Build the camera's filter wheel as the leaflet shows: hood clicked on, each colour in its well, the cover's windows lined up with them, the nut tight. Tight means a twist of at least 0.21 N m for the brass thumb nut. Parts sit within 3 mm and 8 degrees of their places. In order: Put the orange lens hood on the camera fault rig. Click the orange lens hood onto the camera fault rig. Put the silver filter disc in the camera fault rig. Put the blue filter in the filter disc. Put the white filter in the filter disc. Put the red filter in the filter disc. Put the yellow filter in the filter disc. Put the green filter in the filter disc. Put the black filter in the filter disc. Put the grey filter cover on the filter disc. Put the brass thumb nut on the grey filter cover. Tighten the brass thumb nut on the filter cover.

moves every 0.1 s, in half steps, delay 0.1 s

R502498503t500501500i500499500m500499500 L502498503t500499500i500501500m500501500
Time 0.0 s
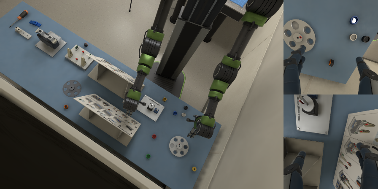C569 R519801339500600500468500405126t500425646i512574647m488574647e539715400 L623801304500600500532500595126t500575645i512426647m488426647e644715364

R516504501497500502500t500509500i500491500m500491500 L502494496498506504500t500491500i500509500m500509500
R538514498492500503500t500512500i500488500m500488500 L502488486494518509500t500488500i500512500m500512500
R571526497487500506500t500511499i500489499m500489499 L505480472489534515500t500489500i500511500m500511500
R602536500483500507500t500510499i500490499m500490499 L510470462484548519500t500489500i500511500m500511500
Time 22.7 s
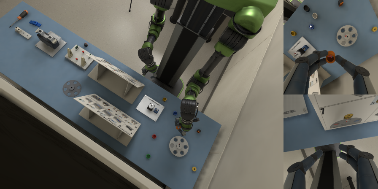C569 R549809402500600500421500561041t500471646i512529646m488529646e562772492 L589772296500600500521500402018t500519645i512484646m488484646e623770369

Re495542488 Le487526481
hold
Re497522492 L500500503e494514489
hold
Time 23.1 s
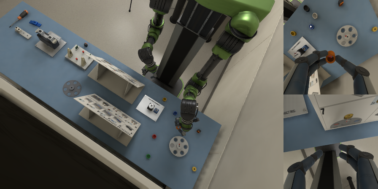C569 R549809402500600500421500561041t500471646i512529646m488529646e561779491 L589772296500600500521500402018t500519645i512484646m488484646e621774366

hold
hold
L502500501
hold
hold
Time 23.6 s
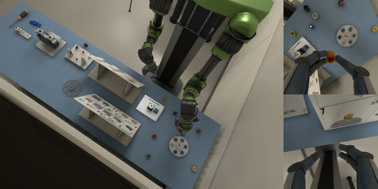C569 R549809402500600500421500561041t500471646i512529646m488529646e561781490 L589772296500600500521500402018t500519645i512484646m488484646e620775365

L493510517500506500500
L481522537500514500500
L464538562500522500500
R500500503 L454548580500530500500
L448558590500534500500
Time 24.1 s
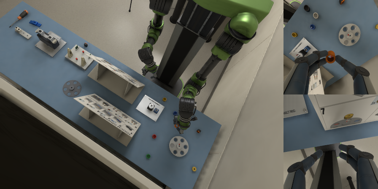C569 R549809402500600500421500561041t500471646i512529646m488529646e561781490 L587775300500600500515500401018t500519645i512484646m488484646e621777369

L445562596500536500500i500502500
L442564596502536501500
L442562596502536501500
L445562593502536501500
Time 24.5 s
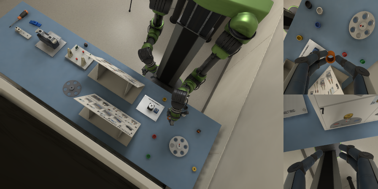C569 R549809402500600500421500561041t500471646i512529646m488529646e561781490 L578785315501600500496500400018t500519645i512484646m488484646e625782382

L449562591502536501500
L456558581500532503500i500503499
L463550566500526503500
L476540545500518500500
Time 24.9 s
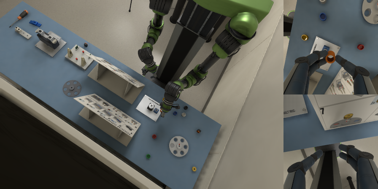C569 R549809402500600500421500561041t500471646i512529646m488529646e561781490 L569795330500600500476500403018t500519645i512484646m488484646e631784391

L486532528500512500500
L494520513i500502500
hold
hold
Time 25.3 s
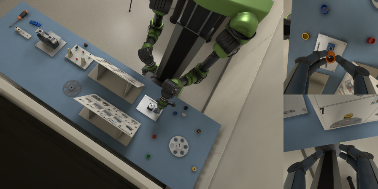C569 R549809402500600500421500561041t500471646i512529646m488529646e561781490 L565801335501600500468500405018t500519645i512484646m488484646e634785395

L502500501
hold
hold
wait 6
L502524501500500497500
